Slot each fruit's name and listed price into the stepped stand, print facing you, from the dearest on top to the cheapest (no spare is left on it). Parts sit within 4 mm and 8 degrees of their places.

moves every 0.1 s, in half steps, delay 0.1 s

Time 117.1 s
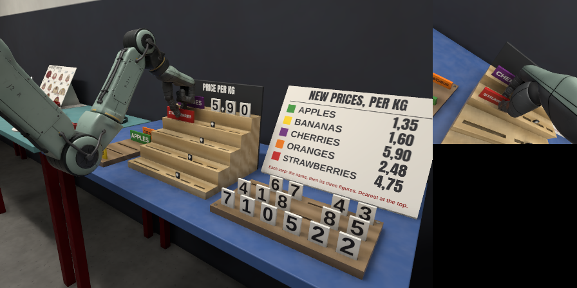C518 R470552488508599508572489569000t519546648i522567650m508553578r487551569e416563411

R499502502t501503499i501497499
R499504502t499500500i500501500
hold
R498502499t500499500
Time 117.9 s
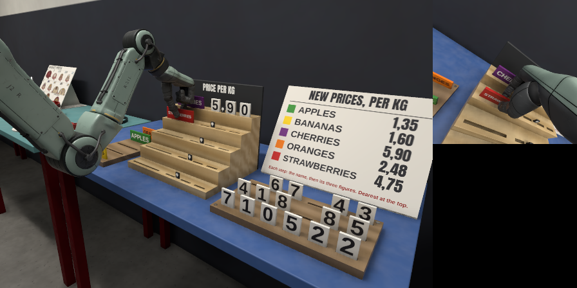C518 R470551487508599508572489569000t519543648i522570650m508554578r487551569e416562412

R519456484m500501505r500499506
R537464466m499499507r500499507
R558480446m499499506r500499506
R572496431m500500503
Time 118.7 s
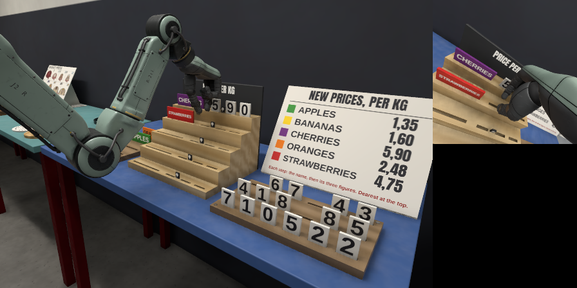C518 R493545466508599508571488570005t520539648i521574650m508553588r487549579e430560404

R582528430
R584530427503500499500
R579530424
R574528424501500498500
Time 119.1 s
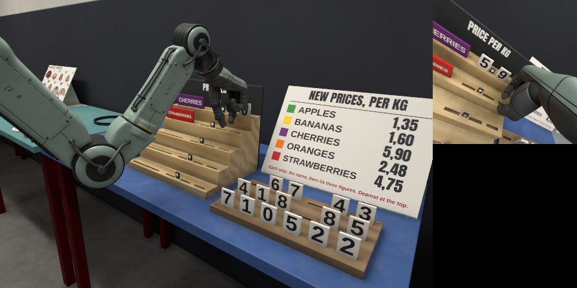C518 R511551450508599509571488570005t520539648i521574650m508553589r487549580e436561394

R574524424
R577522423
R576524425501500498500
R573528425
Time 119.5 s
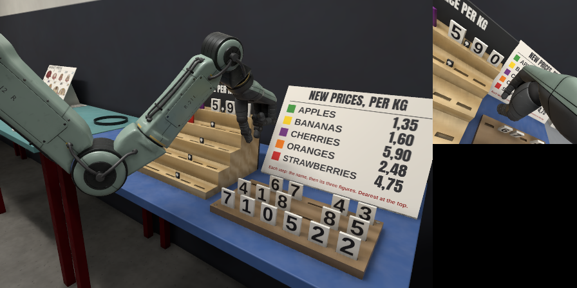C518 R530557431508599510570487570005t520539648i521574650m508553589r487549580e444559382

R571528429501500498500
R574526432
R577528434499500497500
R578528433
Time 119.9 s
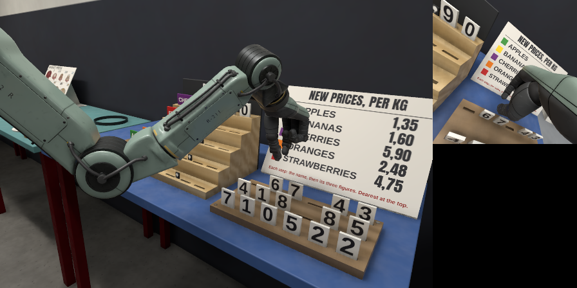C518 R547564416508599510570487570005t520539648i521574650m508553589r487549580e451555374

R576532429501500498500
R575534426502498497500
R574534428
R570534435
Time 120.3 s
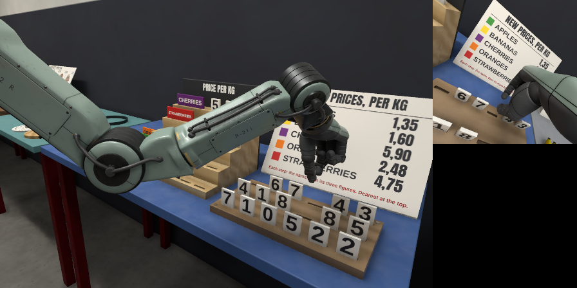C518 R564571399509599512569486571005t520539648i521574650m508553589r487549580e460547366

R555534452
R536536468
R515536486
R503532499
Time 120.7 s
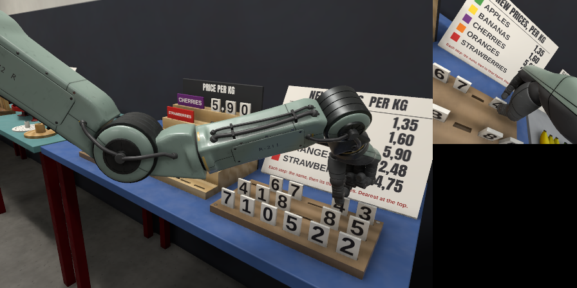C518 R573580391509599512569485571005t520539648i521574650m508553589r487549580e465541362

R499518502
hold
hold
R498502503i500499500
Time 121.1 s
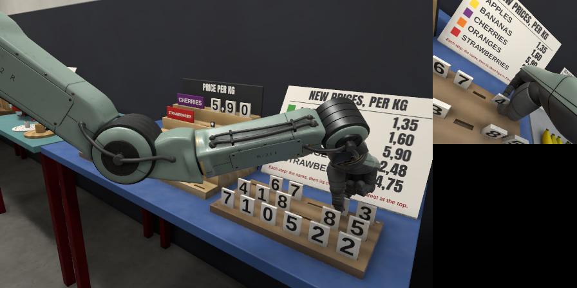C518 R573582391510599511569485571005t520539648i521574650m508553589r487549580e464542362

R497504505t500504500i501495500
R498504503
Ri500495500
Rt500503500i500495500
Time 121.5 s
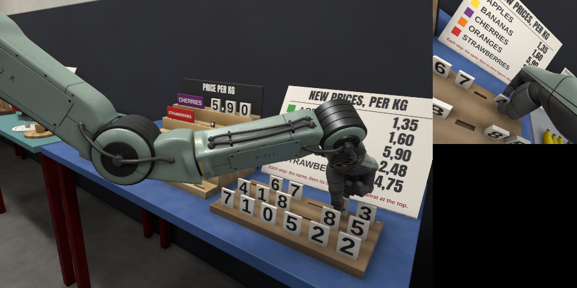C518 R572583392510599511569485571000t520542648i522569650m508553589r487549580e464542362

Rt499503500i500495500
Rt500503500i501495500
R500498500t500500499i500498499
R500488500t501503499i501495498m500499498r500500498
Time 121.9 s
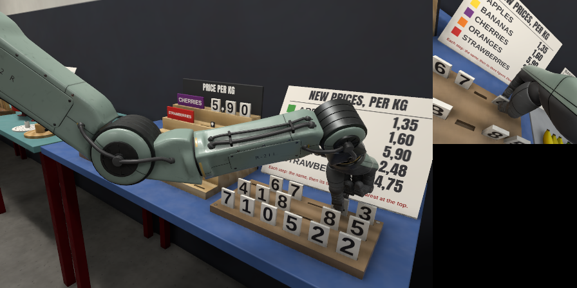C518 R572582392510599511569485571000t520543649i522566651m508553589r487549580e464542362

R499472502i501496498m500500496r500500496
R496450502t500505499
R490436508m500500496r500500496
R474434527m500500496r500500497
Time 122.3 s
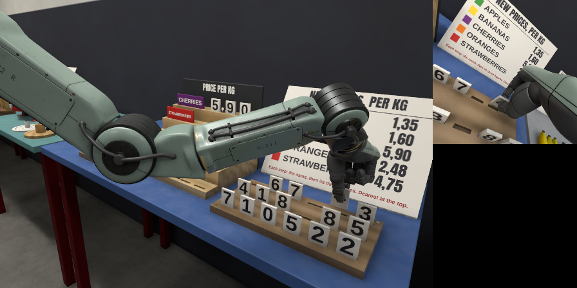C518 R571572393510599511569485571000t520544648i522565650m508553585r487549575e465542363

R457440549i500496499r500501497
R443446559
R434448563499500502500
R429456567
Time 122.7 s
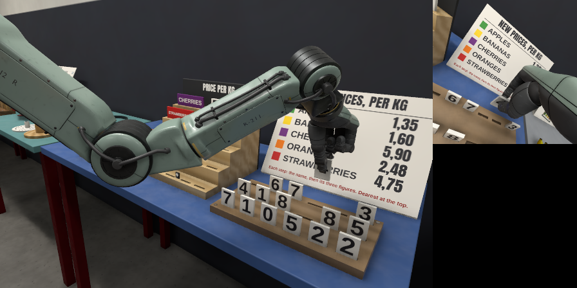C518 R562561403510599511569485571000t520544648i522565650m508553582r487550573e461546367

R428460573
R426462572501500503500
R421462572500502504500
R420464573
